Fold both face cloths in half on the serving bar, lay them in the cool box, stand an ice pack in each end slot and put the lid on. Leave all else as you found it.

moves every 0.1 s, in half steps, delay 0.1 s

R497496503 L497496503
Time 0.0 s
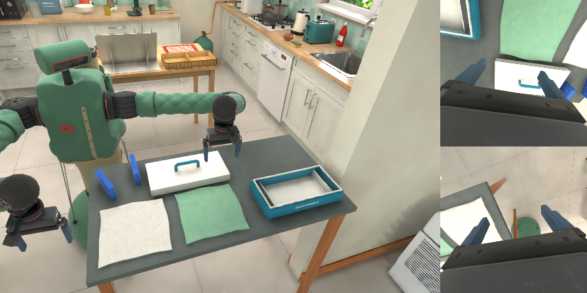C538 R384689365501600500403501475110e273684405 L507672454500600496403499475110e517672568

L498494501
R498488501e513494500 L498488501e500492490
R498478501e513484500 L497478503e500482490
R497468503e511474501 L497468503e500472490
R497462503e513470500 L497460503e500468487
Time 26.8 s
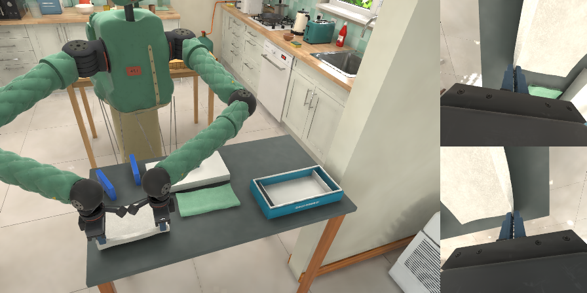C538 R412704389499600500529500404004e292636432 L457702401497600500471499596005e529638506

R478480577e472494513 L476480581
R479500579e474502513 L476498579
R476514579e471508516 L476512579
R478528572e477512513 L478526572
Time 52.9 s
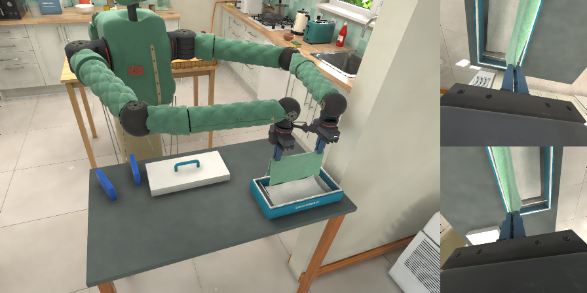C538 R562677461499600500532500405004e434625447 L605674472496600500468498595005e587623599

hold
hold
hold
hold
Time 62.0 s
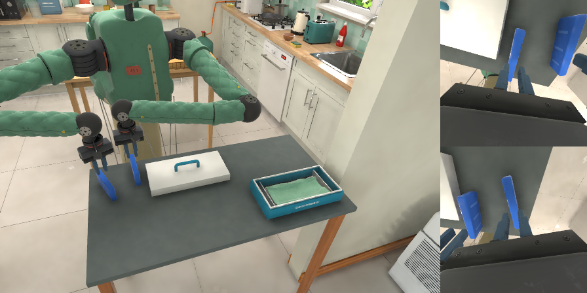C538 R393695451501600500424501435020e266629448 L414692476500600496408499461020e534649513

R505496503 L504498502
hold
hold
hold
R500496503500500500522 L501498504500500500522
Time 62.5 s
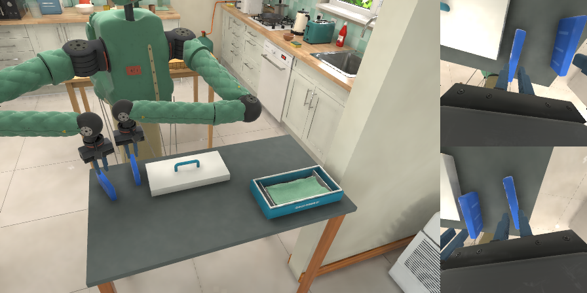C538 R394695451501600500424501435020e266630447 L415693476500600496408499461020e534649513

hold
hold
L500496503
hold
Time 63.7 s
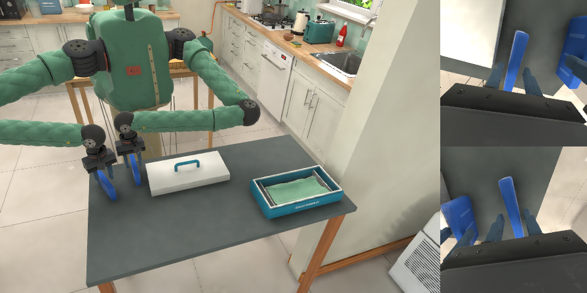C538 R394708452501600501424501435042e267634447 L415705475500600496408499461042e534655515

hold
L500496503
R501498502500500500460 L500496503500502500460
R500498503500500500460 L500498503500502500460
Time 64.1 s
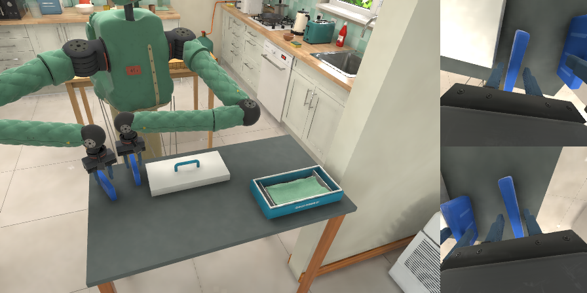C538 R394708452501600501424501435042e267634447 L414705475500600496408499461042e534655514

R500496503498500501460 L500498503500500500460
R501496504498500501462 L500496503500498500473
R503496503500500500500
hold
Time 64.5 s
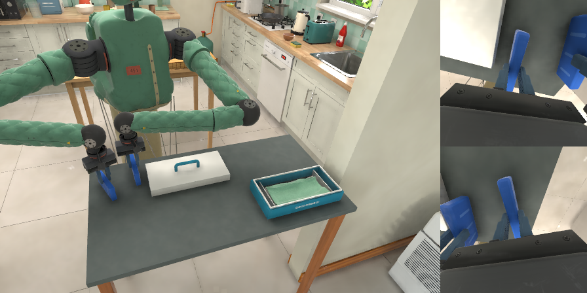C538 R394708452501600500424501435021e267634447 L414705475500600496408499461021e533655514

R500482503 L500484503
R498458504 L500458503
R498430504 L500430503
R499410506 L501410504
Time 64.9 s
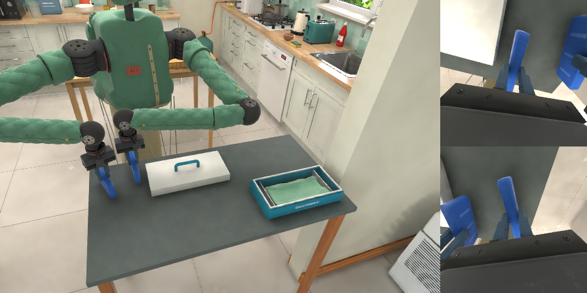C538 R393700452501600501424501435021e266631448 L414698475500600496408499461020e534651513

R502406506 L501406504
R503420503e499474496 L500420503
R500448500 L500448503
R500476500 L500476503
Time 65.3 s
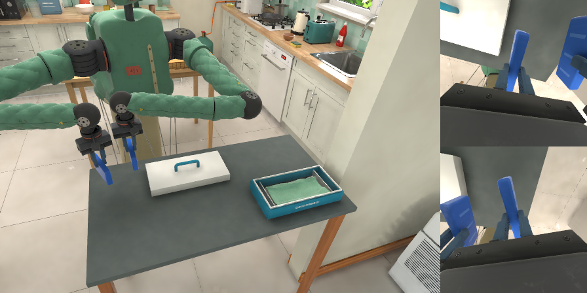C538 R393684452501600500424501435021e266626448 L414682476500600496408499461020e533643511

Le499496498
hold
hold
R528498503500502500500 L528496503
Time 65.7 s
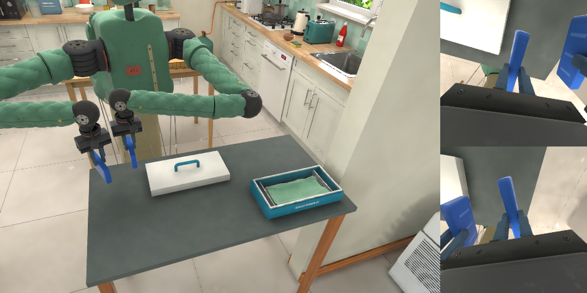C538 R393684452501600501424501435021e266626448 L414681475500600497408499461020e533643511

R558498502500504500500 L557496500498502501500
R590496499500506500500 L586496498
R606494497500506500500 L601498498
R610494496498506501500 L607496501
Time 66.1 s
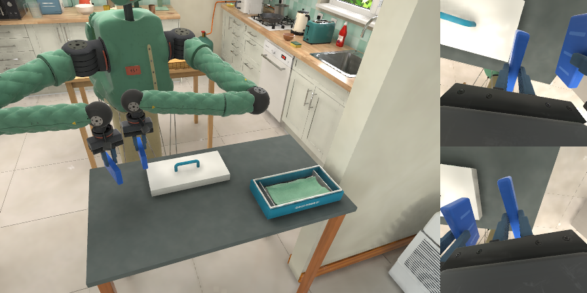C538 R411684451500600501421501438021e284630435 L431681474500600496408498462020e547642522

R607496498499508498500 L603494504e567486569
R605496500499508498500e614512454 L602492502500502497500
R605496500499506498500e617512460 L604494501
R604496501499506498500e613514468 L605496500
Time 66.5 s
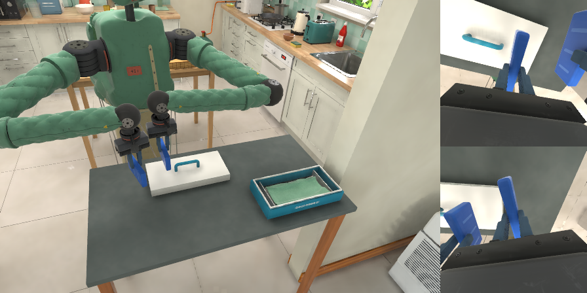C538 R434684449500600500418501443021e309632425 L454681474500600496407499463020e561639538

R605496500499508498500e614510472 L607496498500500500500
R610496499500508500500 L610498499
R608496497500506500500 L608496500500502500500
R604496498499506498500 L605494500
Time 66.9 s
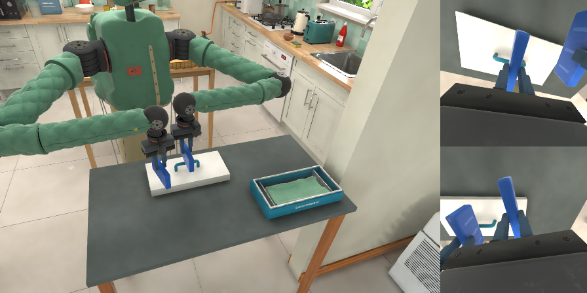C538 R458684448500600501415501447021e333634420 L478681473500600497407499463020e572638555

R604498501499508498500 L606496497
R604498501499508498500 L604498495e528492563
R604498498499506498500 L604498495e525490559
R606496497499508498500 L608498497499502498500e522494559
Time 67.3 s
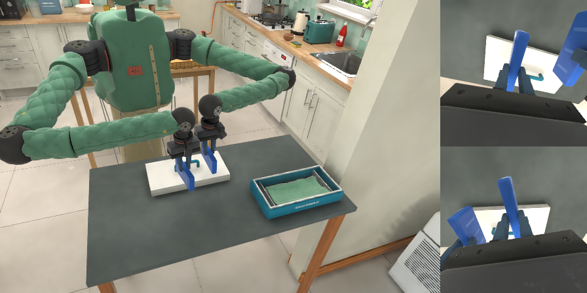C538 R481684447501600500412501452021e356635419 L501681472500600496407499464020e579635571

R603496496500508500500 L604498498e518496550
R603496496499506498500 L604496498
R598498497499506498500e600502519 L601496501
R597496496499508498500e604498524 L601494501
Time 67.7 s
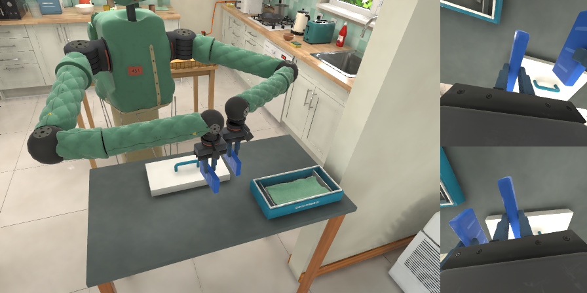C538 R504685446500600500410500457021e378635421 L525682471500600496406499465020e583633583

R600494493499508498500e602500528 L602494499500502500500
R605496492499506498500e607500534 L604496498
R607494493499506498500e610498540 L606494497
R606492494499508498500e609498545 L604494498
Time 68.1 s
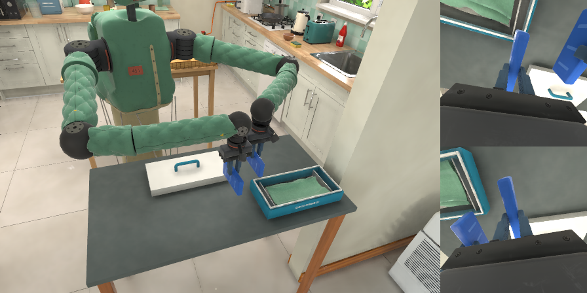C538 R528685444500600500408500462021e400633428 L549682470499600496406498465020e586632592

R601492495500508497500e607498550 L598494497
R604494495500508497500 L603492496499502498500
R596502494499506498500 L604492495
R563516498499504498500 L601494498
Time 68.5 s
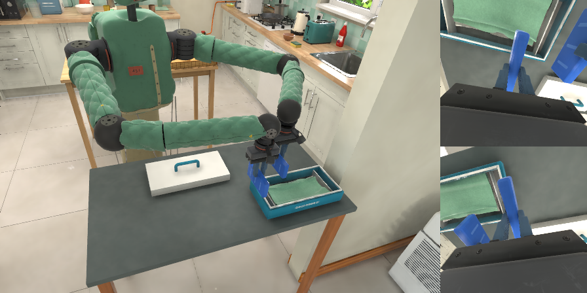C538 R550685443500600501406500467021e421632438 L572681469499600496406498466020e586631596

R532524498 L605492500e498498488
R505516496 L604492498e498496481
R496502498 L603490496500502497500e497496477
L603492496
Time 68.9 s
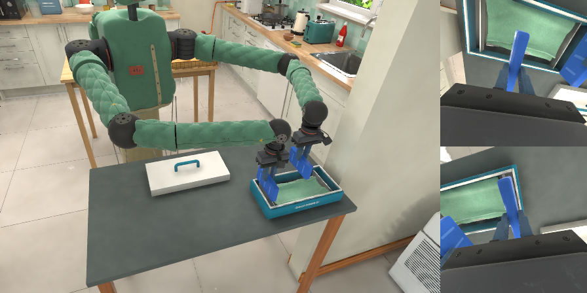C538 R555689442501600500405501468021e424634441 L595681469499600496406498467020e587629596

L601492495
L603498496
L597506496
L566520498
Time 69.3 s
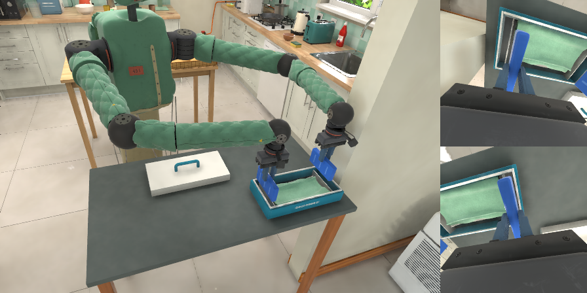C538 R555689443501600500405501468021e425634441 L618682468499600496406498467020e586629592

L529530497499502498500e493512462
L506520498e493510469
hold
hold
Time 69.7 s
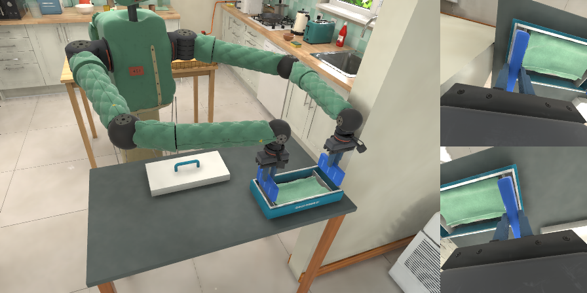C538 R555689442501600500405501468021e424634441 L623687467500600496405499468020e586630591

hold
hold
hold
R494496499 L494494499
L493494501
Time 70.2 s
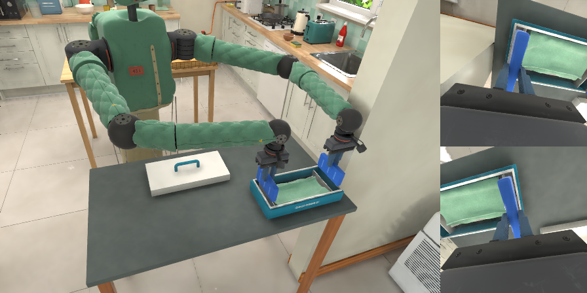C538 R555689442501600500405501468021e424634441 L622687467500600496405498468020e585630591

hold
hold
hold
R502504499 L495504497
R503510497500502500500 L492514493
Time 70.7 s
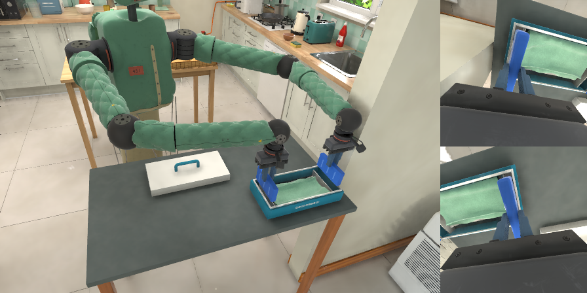C538 R555689442501600500405501468021e424634441 L622687467500600496405499468020e585630590

R502514499 L492516496
R499512498 L496512501
R493510498 L501508504
R489508499 L505508506
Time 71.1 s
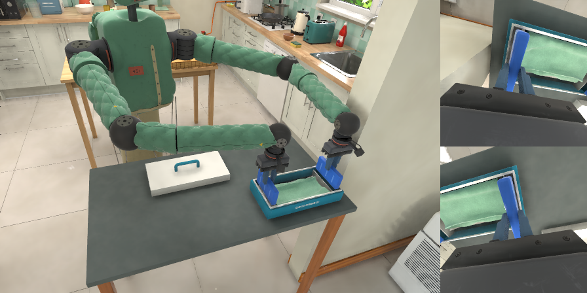C538 R555693441501600500405501469021e425636441 L621691466500600496405499468020e585632590

R489518499 L503518503
R493534501e518520516 L498532501
R497546500 L496544501
R500546500 L493544501
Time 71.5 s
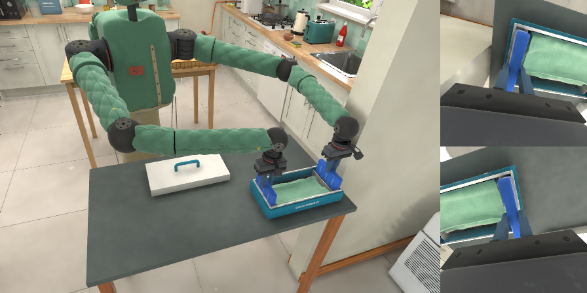C538 R554700441501600500405502468021e424640441 L622697467500600496405499468020e585635590

R498530501 L493528501
hold
L497496503
hold
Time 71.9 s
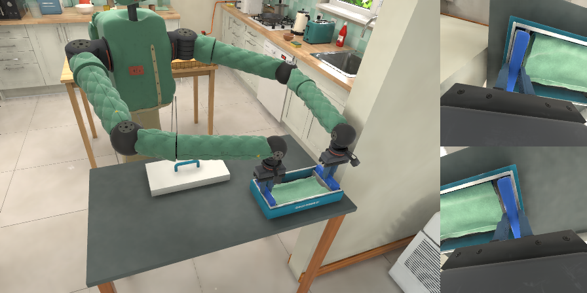C538 R555705441501600500405501469021e424642442 L622703467500600496405499468021e584637589

R498496501500500500521 L498496501500498500521
hold
hold
hold
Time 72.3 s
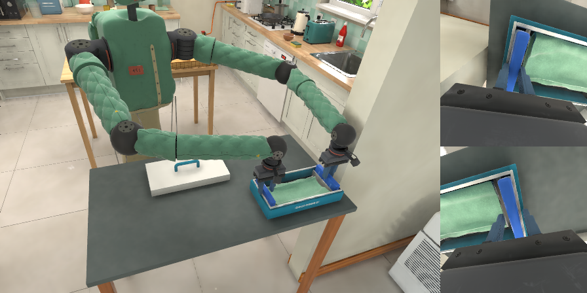C538 R555705441501600500405501469042e425642442 L622703467500600496405498467035e584637589

R496498501 L496496501
hold
R496492501 L496492501
R498472501 L498468501
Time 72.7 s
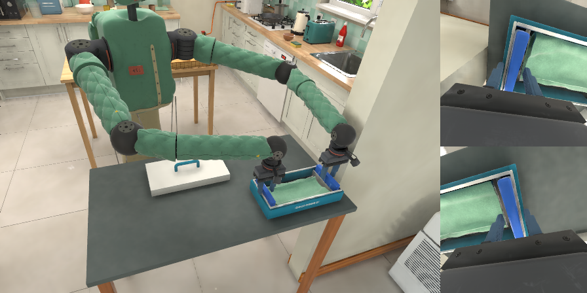C538 R555705441501600500405501469042e424642442 L622703467500600496405498467042e584637589

R497450503500498500500 L498444501
R479434509500490500500 L497432500
R460434517500482500500e485474484 L496436501e497480474
R445458521500474500500e474486480 L496458501
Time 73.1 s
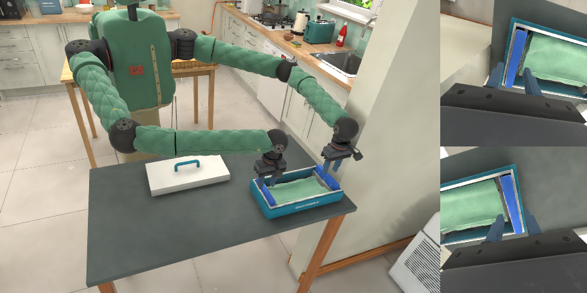C538 R552695443501600500407501464042e420636439 L622692467500600496405498467042e585632590

R439482526500468500500e465498479
R436494529500464500500e464508481 L497498500
R436498529501464502500e462510482
R436500529501466502500 L498496501
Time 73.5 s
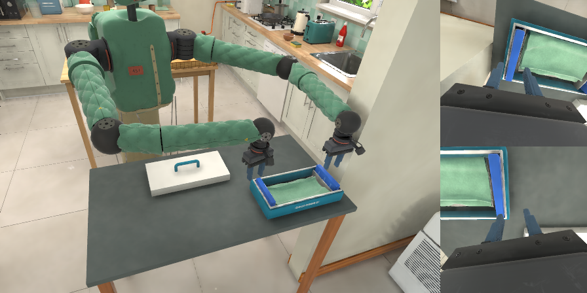C538 R540691449501600500419501442042e409635432 L622689467500600496405498467042e585631590

R436498529501466502500
R434494530500464500500
R433494531500464500500
R430496531501466502500
